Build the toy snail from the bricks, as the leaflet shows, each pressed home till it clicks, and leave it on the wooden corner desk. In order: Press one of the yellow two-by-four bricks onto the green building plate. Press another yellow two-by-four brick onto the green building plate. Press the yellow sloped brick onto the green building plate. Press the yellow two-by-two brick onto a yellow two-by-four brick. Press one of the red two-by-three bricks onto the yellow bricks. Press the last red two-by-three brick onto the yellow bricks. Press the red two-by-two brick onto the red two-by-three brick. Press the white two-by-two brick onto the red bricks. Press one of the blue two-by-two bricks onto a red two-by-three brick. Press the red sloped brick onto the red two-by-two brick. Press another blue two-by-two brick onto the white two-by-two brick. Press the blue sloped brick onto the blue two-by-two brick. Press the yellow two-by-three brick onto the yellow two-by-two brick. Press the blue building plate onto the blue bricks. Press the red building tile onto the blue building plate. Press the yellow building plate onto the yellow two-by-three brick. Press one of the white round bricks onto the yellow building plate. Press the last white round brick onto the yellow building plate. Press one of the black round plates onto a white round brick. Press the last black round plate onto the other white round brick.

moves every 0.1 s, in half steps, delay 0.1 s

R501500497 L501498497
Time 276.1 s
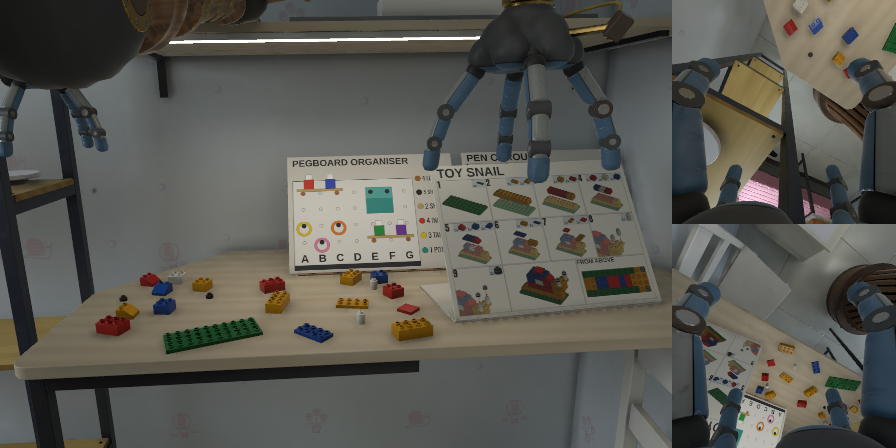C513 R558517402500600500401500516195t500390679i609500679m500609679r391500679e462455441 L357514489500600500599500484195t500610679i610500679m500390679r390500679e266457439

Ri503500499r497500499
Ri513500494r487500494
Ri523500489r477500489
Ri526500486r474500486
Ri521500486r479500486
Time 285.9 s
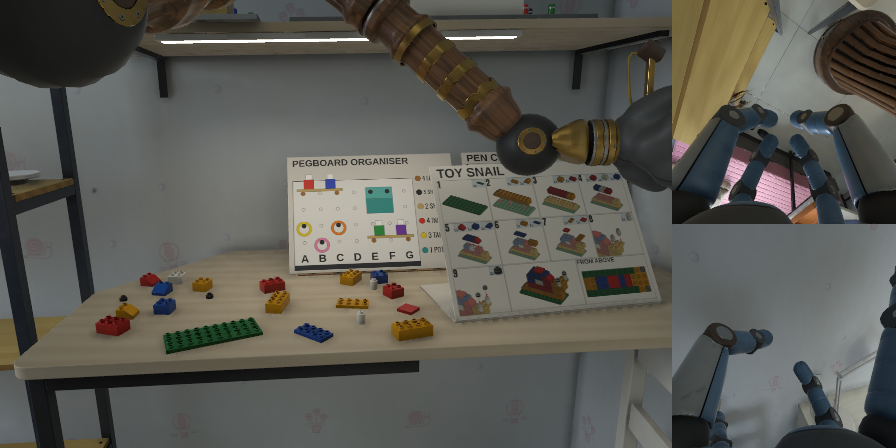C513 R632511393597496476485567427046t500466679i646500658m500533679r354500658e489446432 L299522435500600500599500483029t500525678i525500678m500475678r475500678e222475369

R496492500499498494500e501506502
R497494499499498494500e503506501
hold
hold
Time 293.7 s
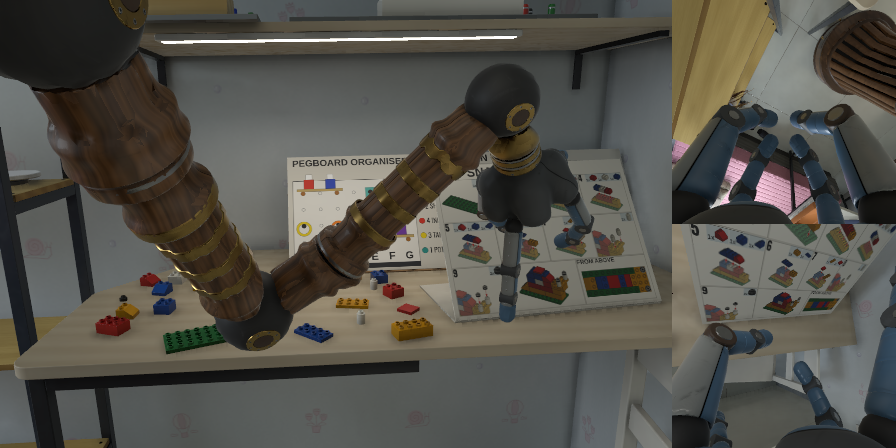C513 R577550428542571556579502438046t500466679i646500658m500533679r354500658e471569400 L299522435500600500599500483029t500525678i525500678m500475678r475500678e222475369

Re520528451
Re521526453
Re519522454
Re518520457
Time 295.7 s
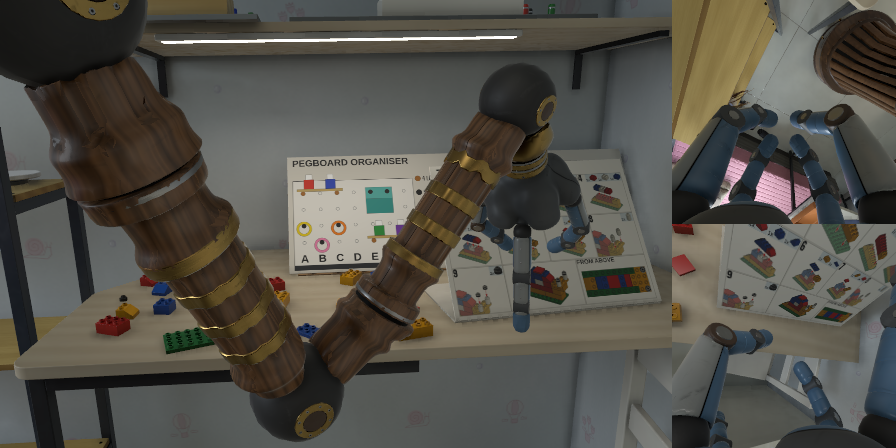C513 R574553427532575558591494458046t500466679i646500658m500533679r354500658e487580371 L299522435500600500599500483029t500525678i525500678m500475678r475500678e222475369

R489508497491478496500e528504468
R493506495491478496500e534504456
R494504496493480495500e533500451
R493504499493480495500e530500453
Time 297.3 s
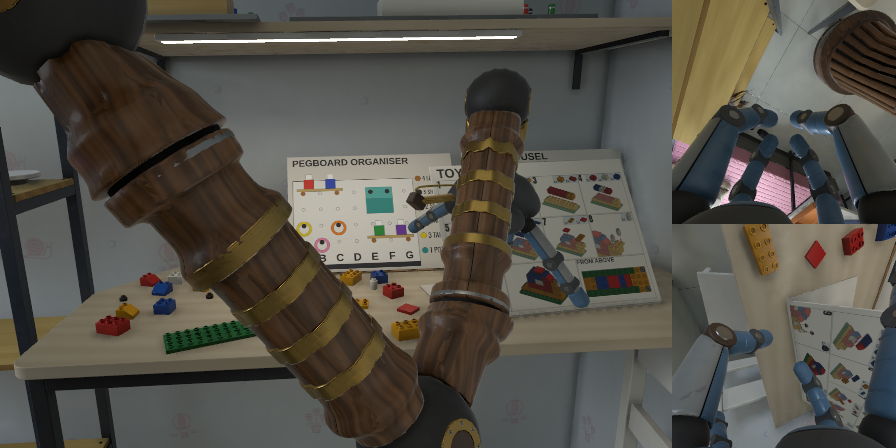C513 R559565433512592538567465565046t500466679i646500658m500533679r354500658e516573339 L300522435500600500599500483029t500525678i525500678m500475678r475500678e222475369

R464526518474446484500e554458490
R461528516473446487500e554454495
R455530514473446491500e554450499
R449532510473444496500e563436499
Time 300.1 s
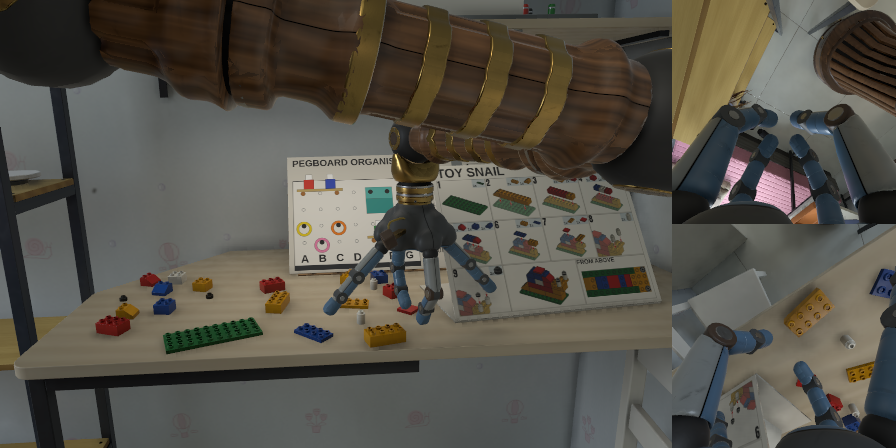C513 R531583438500600500472500596046t500466679i646500658m500533679r354500658e561505339 L300522435500600500599500483029t500525678i525500678m500475678r475500678e222475369

hold
hold
R493490495
R484482490
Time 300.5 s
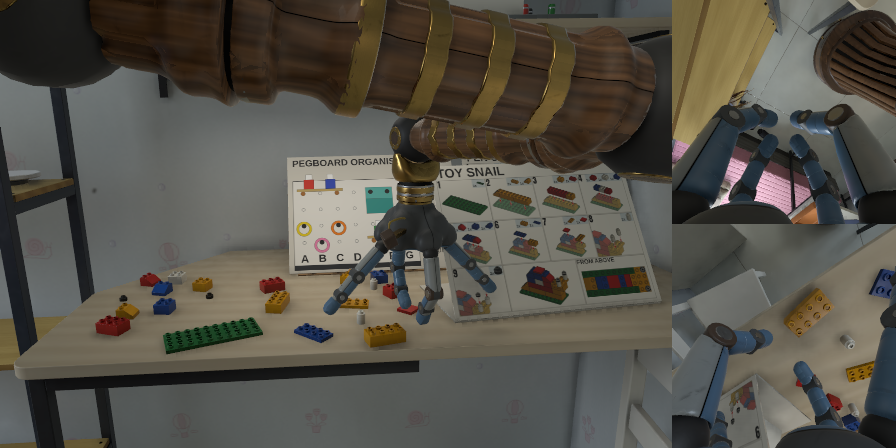C513 R531582438500600500472500596046t500466679i646500658m500533679r354500658e562503339 L300522435500600500599500483029t500525678i525500678m500475678r475500678e222475369

R469484484
R458492479
R454498476
R460502480
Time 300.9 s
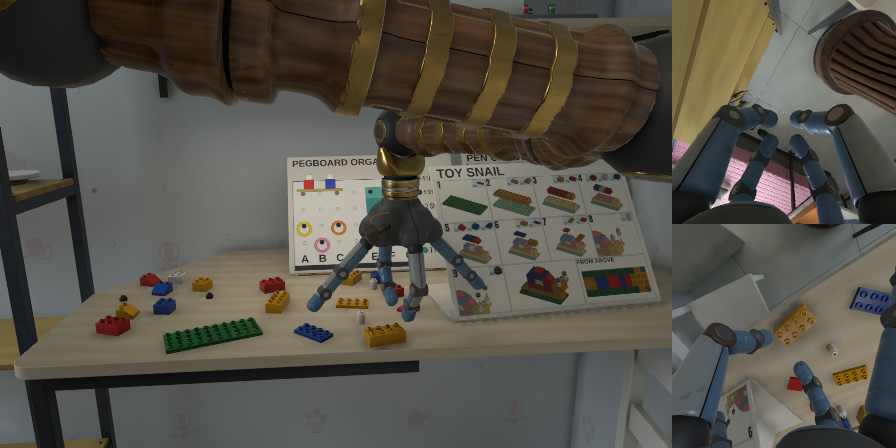C513 R523580435500600500472500596046t500466679i646500658m500533679r354500658e562503338 L300522435500600500599500483029t500525678i525500678m500475678r475500678e222475369

R475508486e501500502
R489512492e501500502
Re499506503
hold
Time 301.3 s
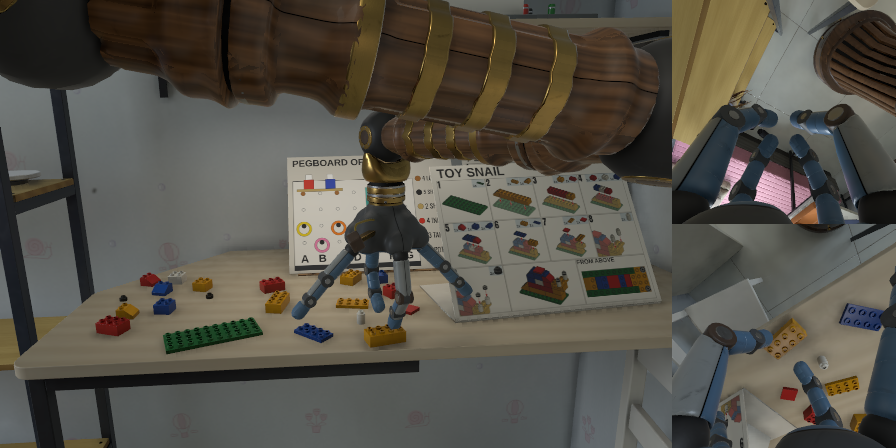C513 R518582432500600500472500596046t500466679i646500658m500533679r354500658e562504338 L300522435500600500599500483029t500525678i525500678m500475678r475500678e222475369

hold
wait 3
R497500499
hold
R498498496
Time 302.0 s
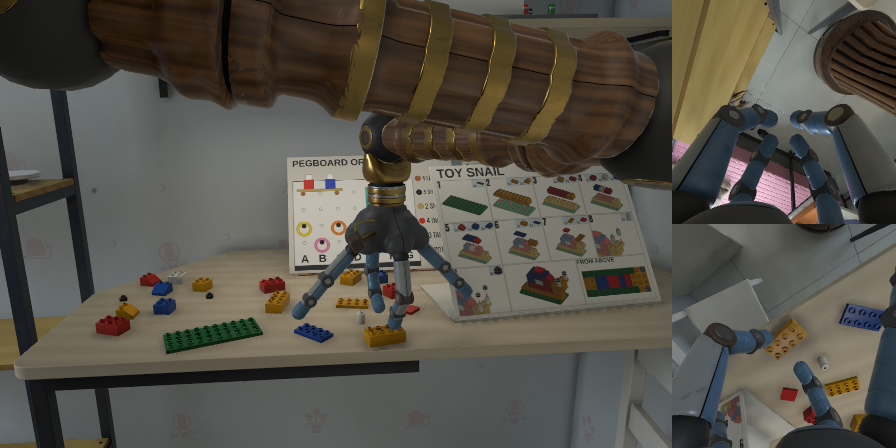C513 R518582432500600500472500596046t500466679i646500658m500533679r354500658e562504338 L300522435500600500599500483029t500525678i525500678m500475678r475500678e222475369

hold
hold
R499518498
R497534499
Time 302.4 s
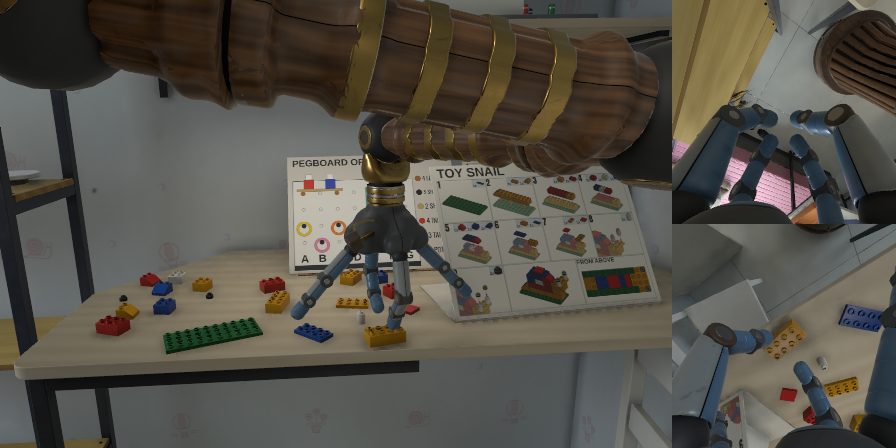C513 R518582432500600500472500596046t500466679i646500658m500533679r354500658e562504338 L300522435500600500599500483029t500525678i525500678m500475678r475500678e222475369

R497532499
R498520496
hold
R501500497
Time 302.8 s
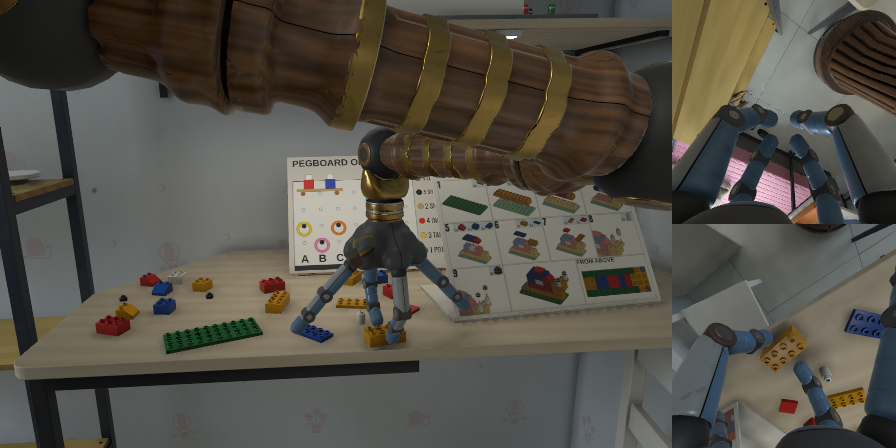C513 R518588432500600499472500596046t500466679i646500658m500533679r354500658e561508338 L300522435500600500599500483029t500525678i525500678m500475678r475500678e222475369

hold
hold
R500500500t500504500m500497500
R500502500t500509500m500492500
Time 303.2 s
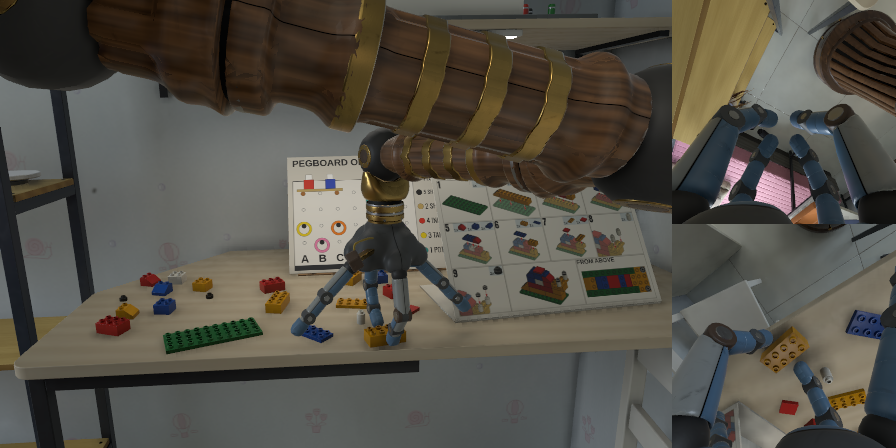C513 R518589432500600500472500596046t500467679i646500658m500533679r354500658e561508337 L300522435500600500599500483029t500525678i525500678m500475678r475500678e222475369

Rt500513500m500488500
R499500498t500512500m500487500
Rt500504498i499500501m500494497r501500501
R499498498t500510493i496500504m500484490r504500504
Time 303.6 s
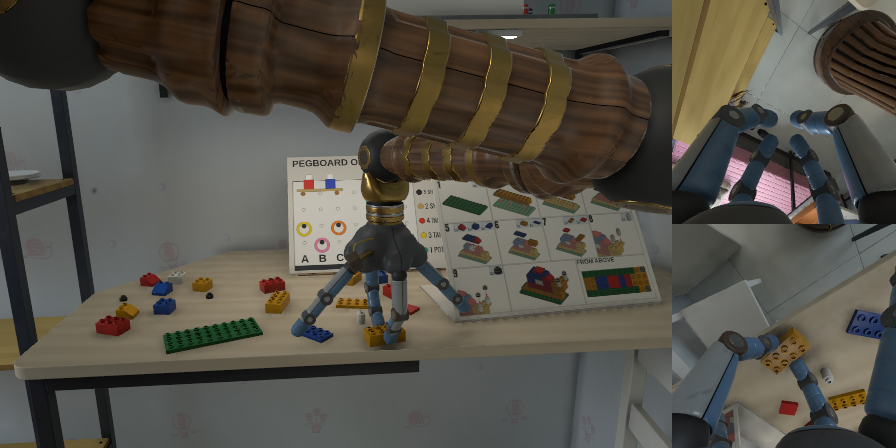C513 R518589432500600500472500596027t500477681i646500658m500524681r354500658e561509338 L300522435500600500599500483029t500525678i525500678m500475678r475500678e222475369

R499492498t500518488i493500506m500473482r507500506
R499482498t500520487i491500507m500472482r509500507
R491470500t500521487i491500507m500471481r509500507
R479464502i494500504m500470481r506500504e503480519
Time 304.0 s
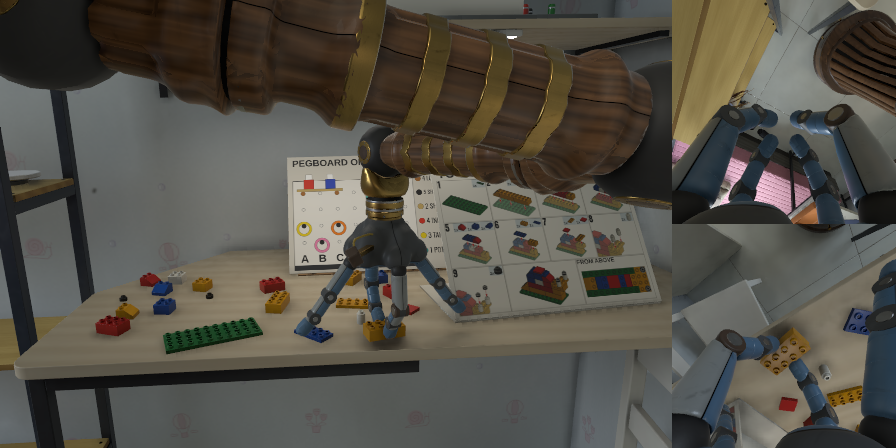C513 R518586432500600500472500596025t500478678i635500667m500523678r365500667e561508338 L300522435500600500599500483029t500525678i525500678m500475678r475500678e222475369

R450466508500498500500i497500502r503500502e500486536
R424474514500496500500e495496556
R409486520500494500500e490504573
R403494521500494500500e485510580
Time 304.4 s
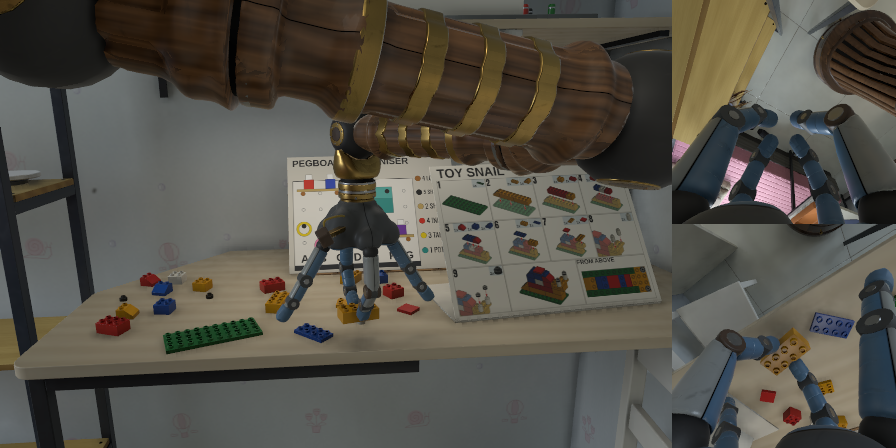C513 R505580435500600500470500595025t500478678i627500673m500523678r373500673e561505345 L300522435500600500599500483029t500525678i525500678m500475678r475500678e222475369

R402498519500492500500e479514583
R403500516500492500500e475516583
R401500517501494502500e470516585
R402498519499494503500e464516588
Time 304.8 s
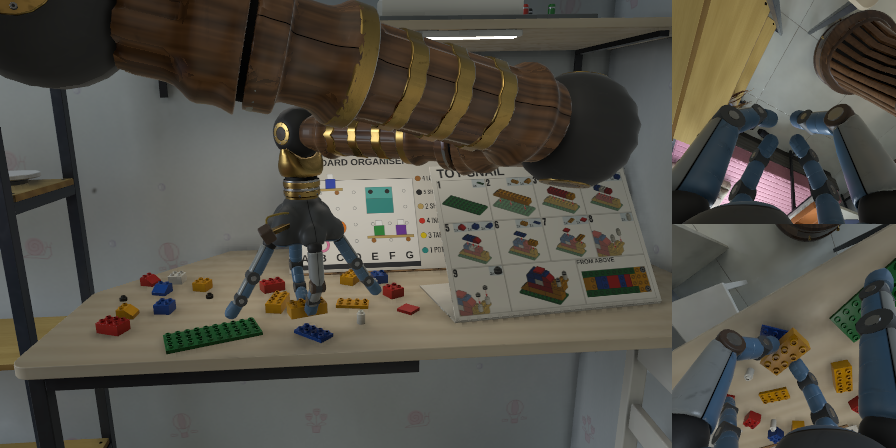C513 R485580439501600500465500594025t500478678i627500673m500523678r373500673e556508363 L300522435500600500599500483029t500525678i525500678m500475678r475500678e222475369

R404498518499494503500e459516586
R405500517501494502500e455514584
R420506514e458512571
R442512510501496502500e465516550
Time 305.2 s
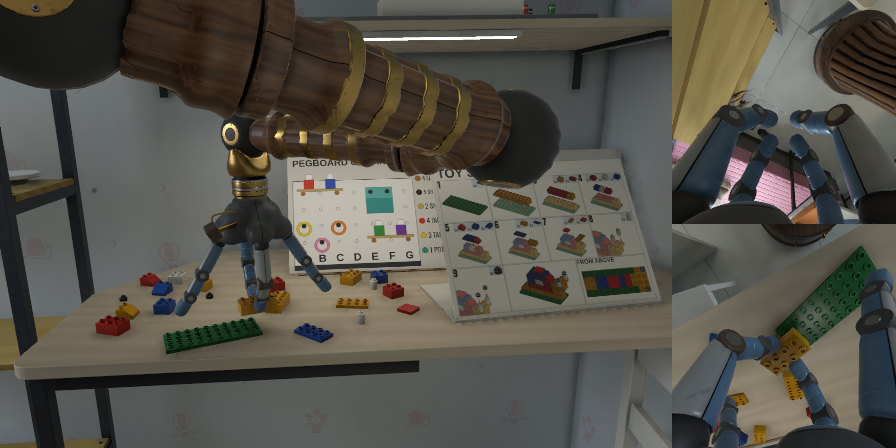C513 R463580444500600500461500592025t500478678i627500673m500523678r373500673e548510383 L299522435500600500599500483029t500525678i525500678m500475678r475500678e222475369

R470516502
R493518499
R502512499
hold
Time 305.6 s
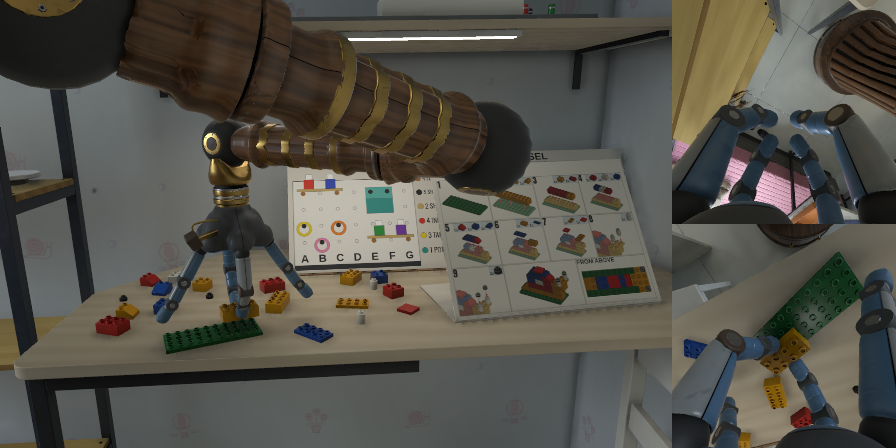C513 R455584446500600500460500592025t500478678i627500673m500523678r373500673e543513389 L299522435500600500599500483029t500525678i525500678m500475678r475500678e222475369

R501500497
hold
Ri505500497r495500497
hold
Ri505500497r495500497
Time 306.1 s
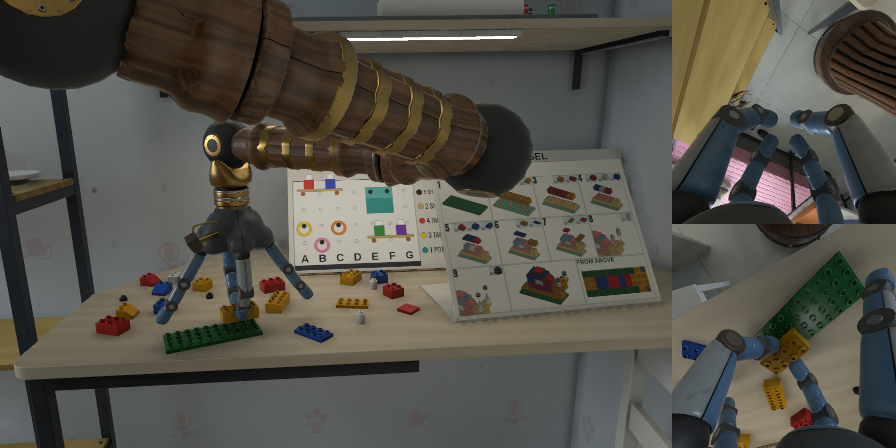C513 R455584446499600500460500592025t500478678i627500672m500523678r373500672e543514389 L299522435500600500599500483029t500525678i525500678m500475678r475500678e222475369

Ri505500496r495500496
Ri505500496r495500496
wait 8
R504498498
hold
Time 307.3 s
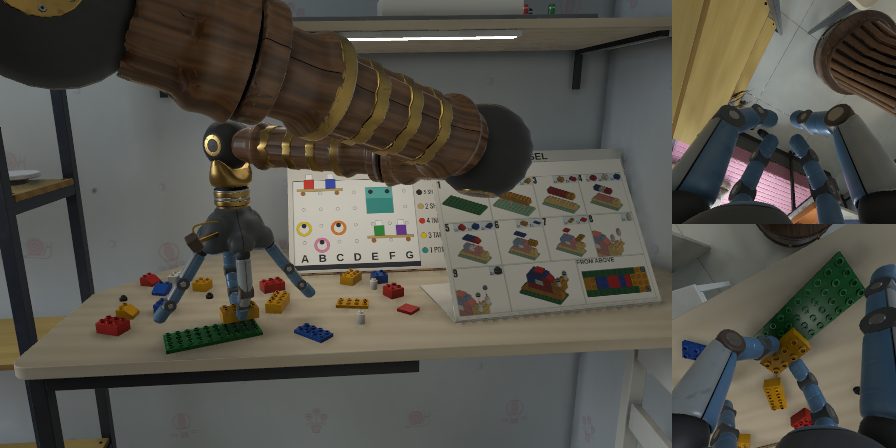C513 R455584446499600500460500592025t500478678i631500670m500523678r369500670e543514389 L299522435500600500599500483029t500525678i525500678m500475678r475500678e222475369

hold
R501500497
hold
R500506491
R501512484
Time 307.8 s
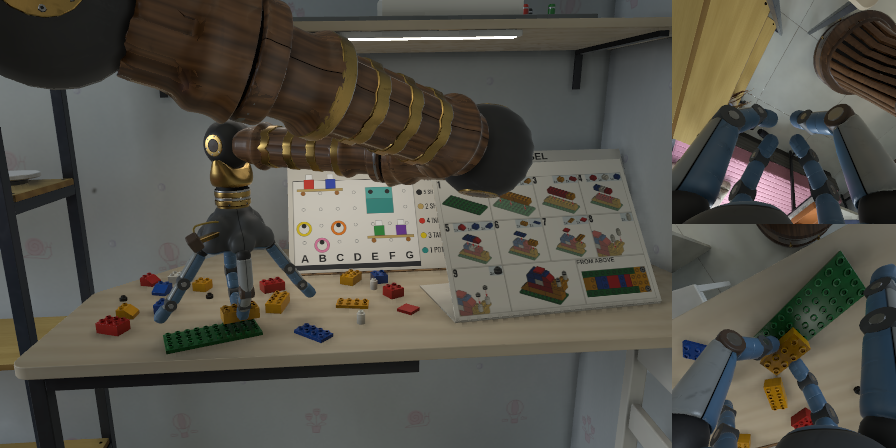C513 R455584446499600500460500592025t500478678i631500670m500523678r369500670e543514389 L299522435500600500599500483029t500525678i525500678m500475678r475500678e222475369

R502512486
R501506493
hold
R501500497
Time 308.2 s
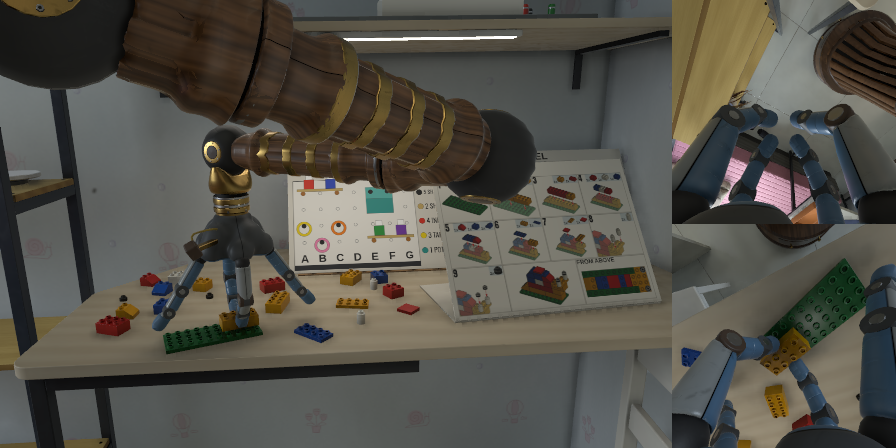C513 R455587443499600500460500592025t500478678i631500670m500523678r369500669e543516387 L299522435500600500599500483029t500525678i525500678m500475678r475500678e222475369

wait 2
R505498497
R505498497500502500500
R504504498
R503510496
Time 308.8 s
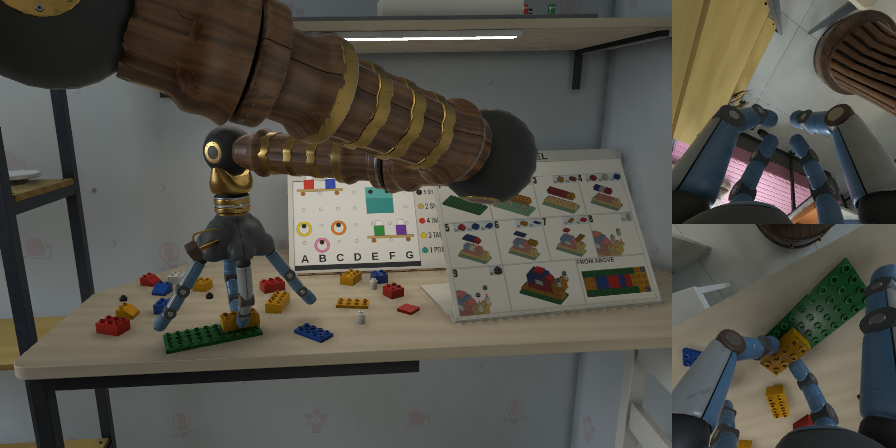C513 R456587443499600500460500592025t500478678i631500670m500523678r369500669e544516387 L299522435500600500599500483029t500525678i525500678m500475678r475500678e222475369

hold
hold
hold
Rt500510495i503500498m500484492r497500498
Rt500500501i501500500m500499500r499500500
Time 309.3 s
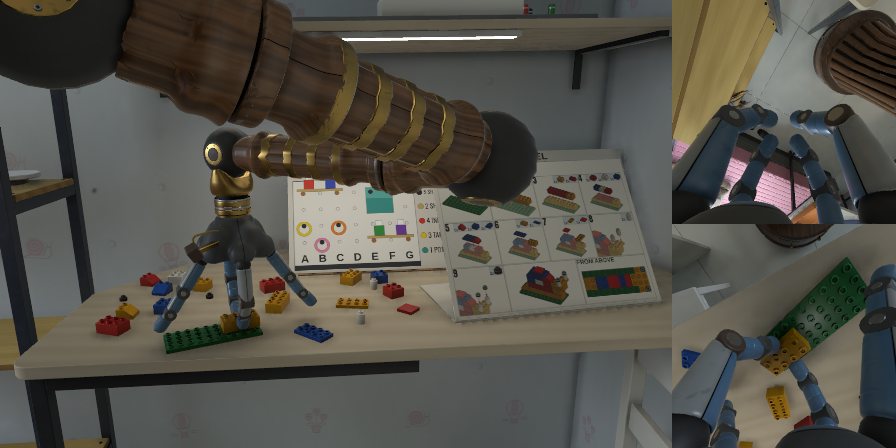C513 R456587443499600500461500592025t500479678i631500669m500523678r369500669e544516387 L299522435500600500599500483029t500525678i525500678m500475678r475500678e222475369

R503502496t500499500m500501500
Rt500499500m500501500
R504500498t500498499i498500501m500501499r502500501
R504496498t500497499i497500502m500502499r503500502
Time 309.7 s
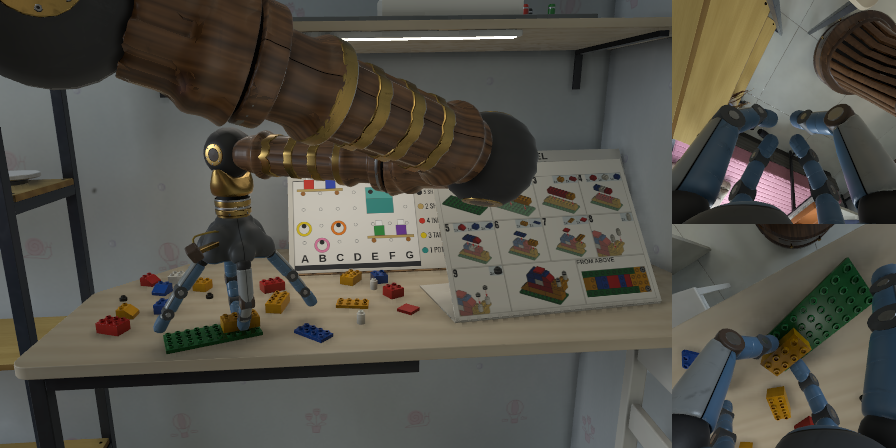C513 R456588443499600500461500592029t500476678i631500669m500526679r369500669e544516386 L299522435500600500599500483029t500525678i525500678m500475678r475500678e222475369

R501486497t500494500i505500496m500505500r495500496
R500474496i512500492r488500492
R499470498i513500490r487500490
R499474498i510500492r490500492
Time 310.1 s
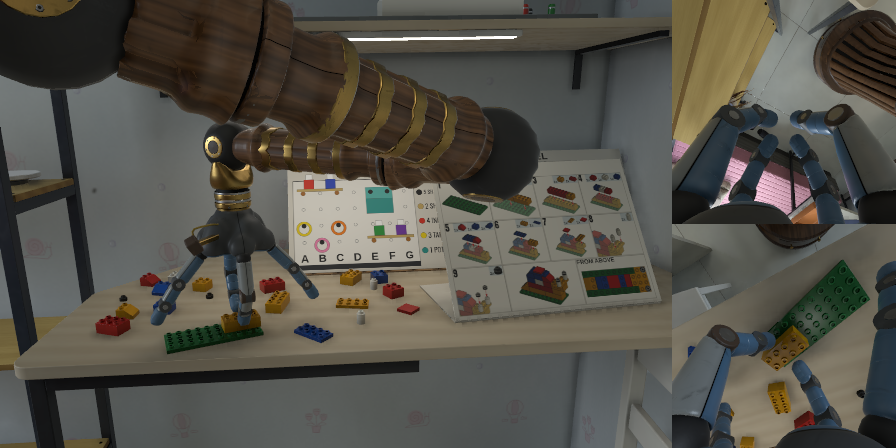C513 R456584443499600500461500592040t500471678i637500665m500530678r363500665e544515387 L299522435500600500599500483029t500525678i525500678m500475678r475500678e222475369

R499486498i506500495r494500495
hold
Rt500499500
Ri501500499r499500499
Rt500502500m500498500
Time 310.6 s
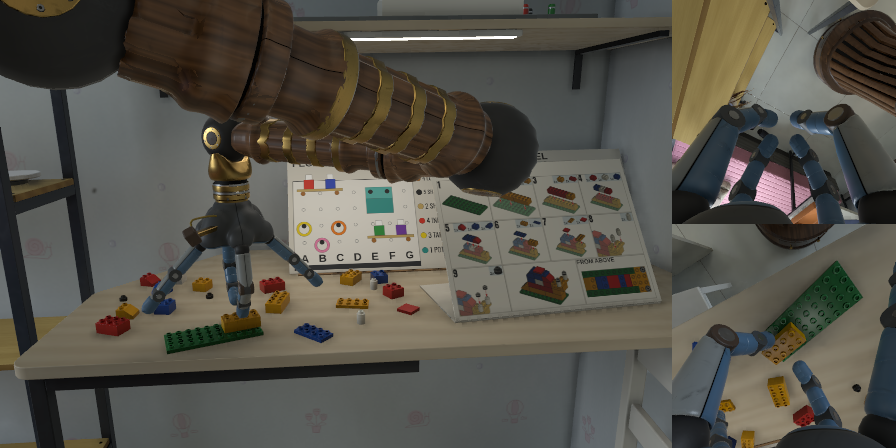C513 R455581443499600500461500592041t500469678i645500658m500531679r355500658e544514388 L299522435500600500599500483029t500525678i525500678m500475678r475500678e222475369

R502498499t500508500m500492500
R503496501t500511500m500489500
R502498499t500511500m500488500
R501502497t500506500m500493499
Rt500505497i498500502m500490495r502500502
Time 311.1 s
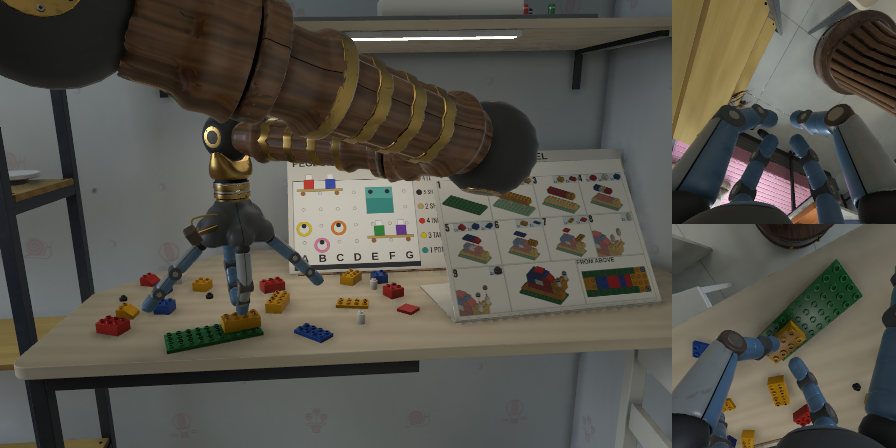C513 R456581444499600500461500592021t500480678i646500658m500521679r354500658e544513388 L299522435500600500599500483029t500525678i525500678m500475678r475500678e222475369

R502502499t500501500i501500500m500498500r499500500
R502502499t500503501m500498501
R501506497t500501502e498494505
R501516497t500501500m500498499e497498504
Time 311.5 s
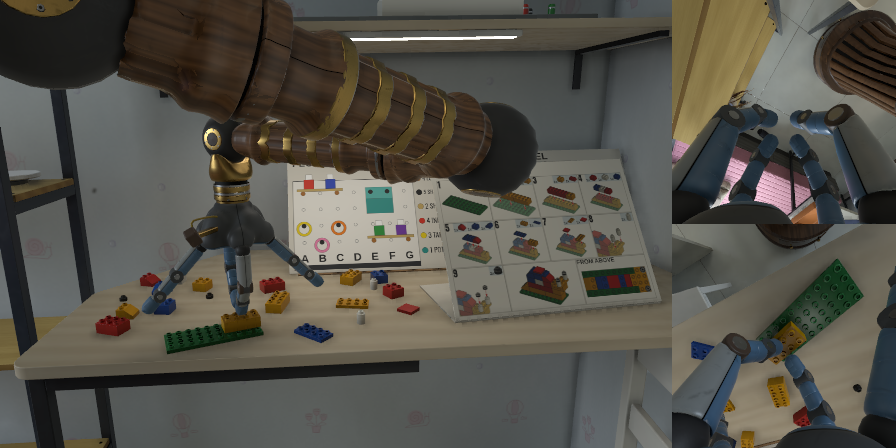C513 R456582444500600500461500592012t500484678i646500657m500516678r354500657e544514388 L299522435500600500599500483029t500525678i525500678m500475678r475500678e222475369

R502524499t500509495i497500502m500485492r503500502e495514498
R501524497t500501500i500500499m500499500r500500499e495514498
R501526497t500502499i501500499m500497499r499500499e496514497
R501524497t500506497i501500499m500491495r499500499
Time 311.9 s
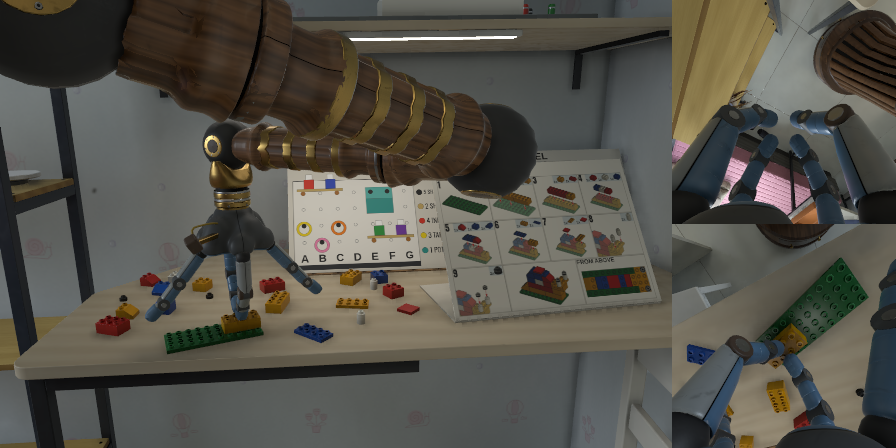C513 R456585444500600500461500592006t500487678i641500662m500513677r359500662e544514388 L299522435500600500599500483029t500525678i525500678m500475678r475500678e222475369

R501524497500500500500t500510494i497500503m500484490r503500503
Rt500511494i493500505m500483490r507500505
Rt500512494i493500505m500481489r507500505
R502520499t500512493i495500504r505500504
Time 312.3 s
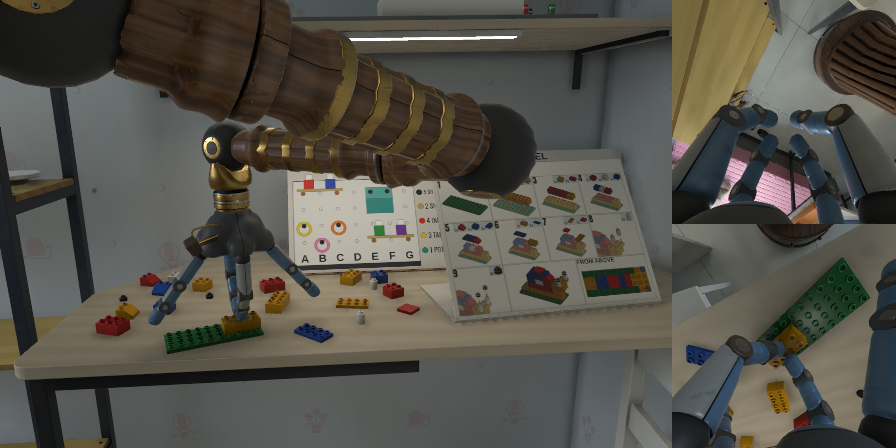C513 R456585444500600500461500592006t500487677i638500664m500514677r362500664e543514388 L299522435500600500599500483029t500525678i525500678m500475678r475500678e222475369

R502506499t500504496i501500499m500490493r499500499
R500490500t500490500i508500494m500507499r492500494
R499486498t500480503i510500492m500519502r490500492
R500486496t500481503i510500491m500522504r490500491
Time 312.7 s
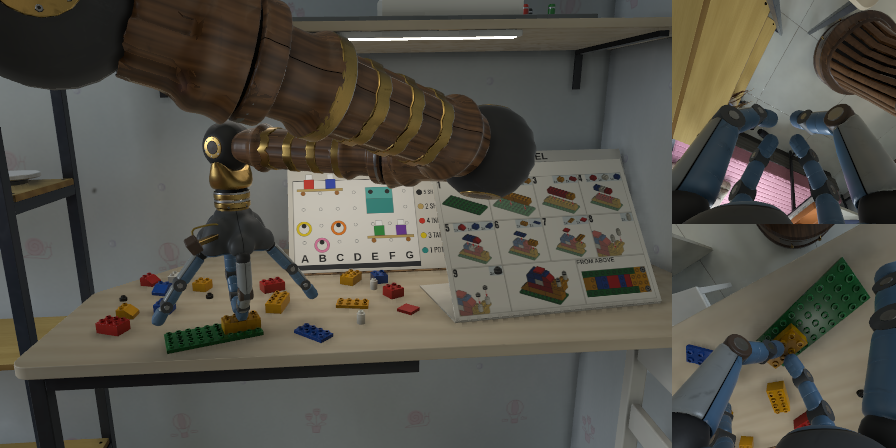C513 R456584444500600499461500592008t500485676i635500666m500513675r365500666e543514388 L299522435500600500599500483029t500525678i525500678m500475678r475500678e222475369

R504478498500496500500m500515503
R505468506500490500500m500506501r495500496
R514476527500472500500
R524488546500452500500i505500496
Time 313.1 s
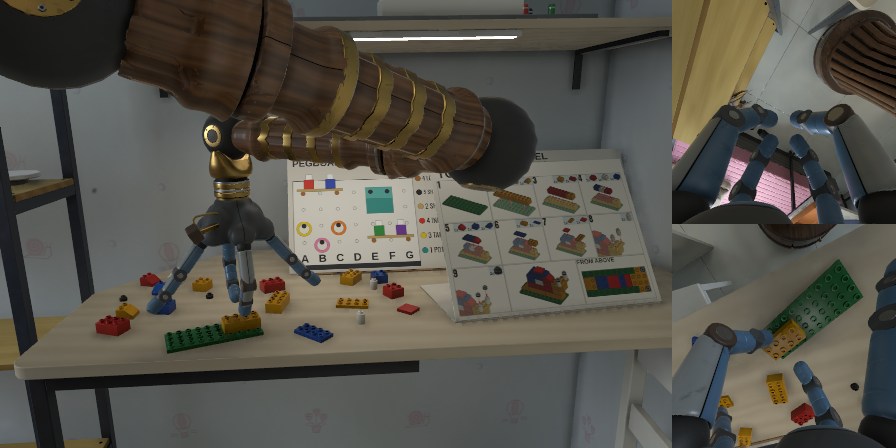C513 R456579445500600500457500590047t500467679i640500662m500533679r359500662e544512389 L299522435500600500599500483029t500525678i525500678m500475678r475500678e222475369

R530496559500440500500r496500496e498464519
R533500564500434500500e498466519
R534502566503432501500i504500496r497500497e491472522
R532502567503432501500r496500496e490476523
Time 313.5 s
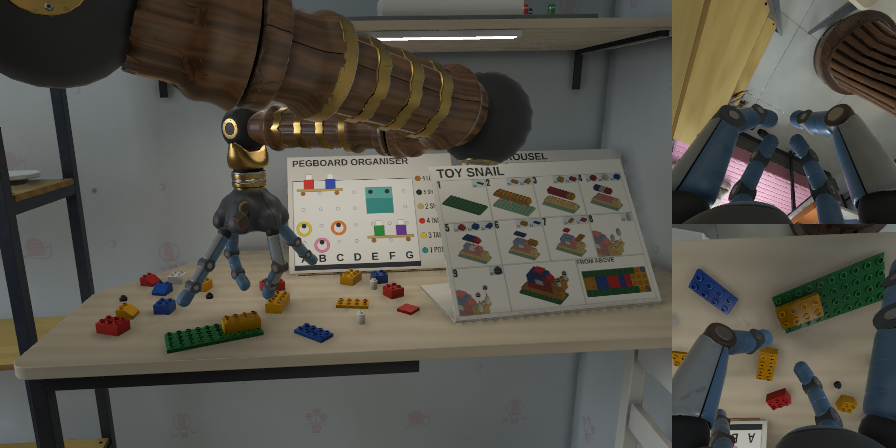C513 R462578457500600499423501563047t500466679i644500660m500533679r357500660e543504393 L299522435500600500599500483029t500525678i525500678m500475678r475500678e222475369

R527506556502442499500e489484522
R522510543502456499500i504500496e490492516
R513514525503474501500r497500497
R507516510503488501500
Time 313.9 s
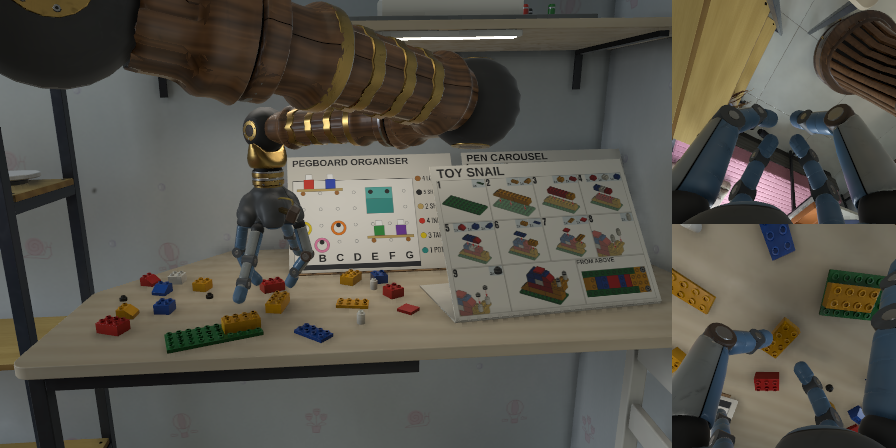C513 R467580469500600499404500527047t500466679i643500660m500533679r357500660e541500397 L299522435500600500599500483029t500525678i525500678m500475678r475500678e222475369

R504512500502494499500
Rr497500497
hold
hold
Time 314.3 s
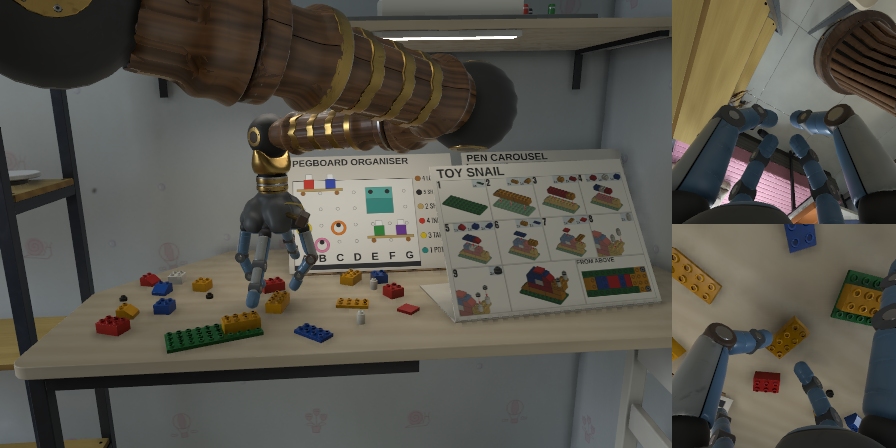C513 R469582472500600500401500517047t500466679i643500660m500533679r358500661e541501397 L299522435500600500599500483029t500525678i525500678m500475678r475500678e222475369

R502516490r497500497
R503530485
R503528487r497500497
R501520493r497500497
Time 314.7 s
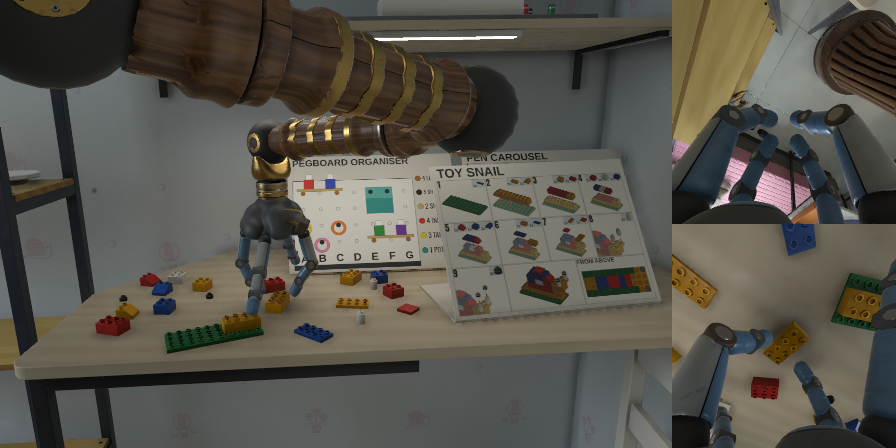C513 R469586471500600500402500517047t500466679i643500660m500533679r360500663e541503396 L299522435500600500599500483029t500525678i525500678m500475678r475500678e222475369

Rr494500495
R499502498
Rr495500496
Rr497500497
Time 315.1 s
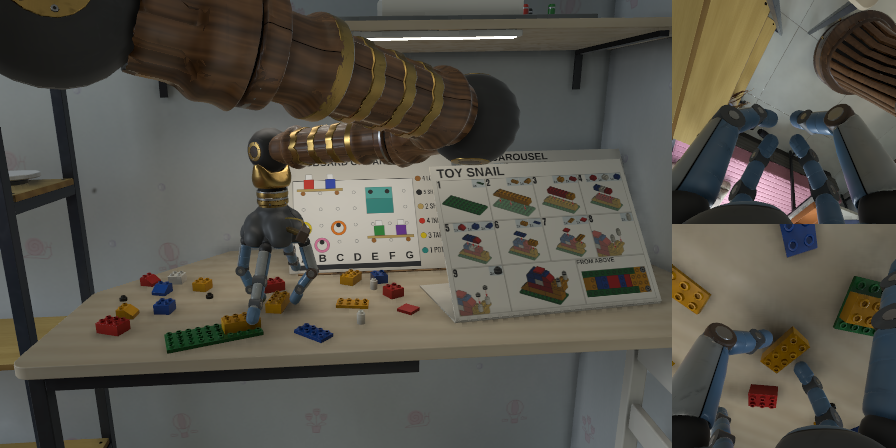C513 R469589470500600500402500517047t500466679i643500660m500533679r357500660e541505396 L299522435500600500599500483029t500525678i525500678m500475678r475500678e222475369

Rt500503500i503500497m500497500
Rt500509500m500491500
R501500497t500513500m500487500
R501502497t500513500m500487500
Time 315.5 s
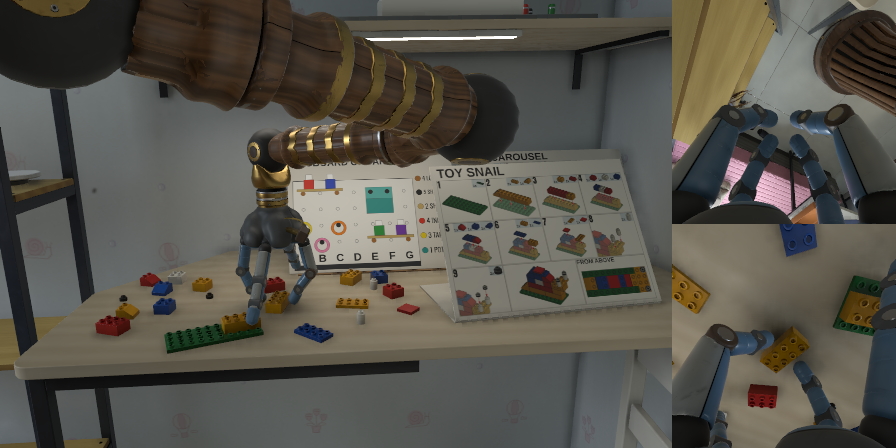C513 R469589470500600500402500517041t500470679i642500661m500531679r354500658e541505396 L299522435500600500599500483029t500525678i525500678m500475678r475500678e222475369

R503502496t500506497i503500497m500490496r501500501
Rt500513491i499500500m500480487r507500506
R501500497t500518487i496500503m500471480
R502492499t500519489i494500505m500473483r508500506
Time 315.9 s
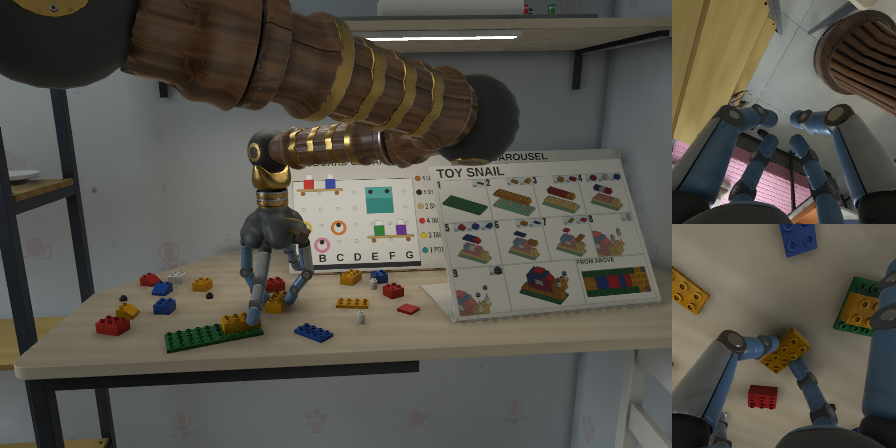C513 R469589470500600500402500517027t500477680i641500662m500524680r355500658e541505396 L299522435500600500599500483029t500525678i525500678m500475678r475500678e222475369

R501482497t500521487i495500504m500470481r508500506
R497466495500502500500i496500502r508500506e501480506
R493454490500508500500t500522487i497500502r508500505e503474505
R476452472500522500500i497500502m500469480r508500505e500484504
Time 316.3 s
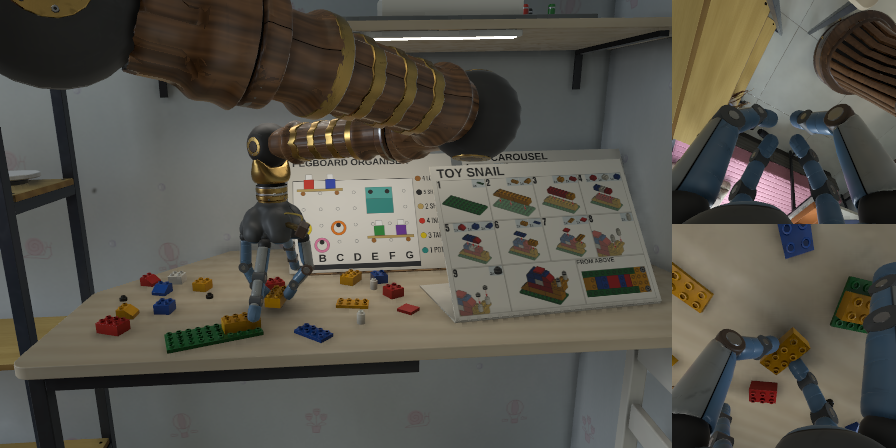C513 R468585470500600500402500518025t500478678i632500669m500522678r366500667e542503396 L299522435500600500599500483029t500525678i525500678m500475678r475500678e222475369

R461458450500540500500i494500504r508500505e502496499
R448472439500552500500i496500502r508500505e498508501
R441484434498556501500r508500504e490518507
R439494430498558501500i499500501e488526508
